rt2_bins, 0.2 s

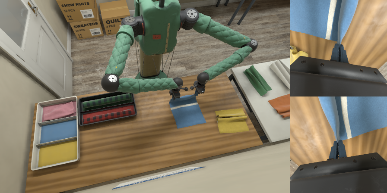R 602 23 87, 16 0 -99, 99 1 16, 4. L 599 233 85, 16 1 -99, -99 -1 -16, 4. Base. Camera 1083 -340 1272, -42 9 -90, 21 98 1

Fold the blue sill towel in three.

0 145 129 128 129 133 128 245 145 127 128 127 135 128 245 128 128 128
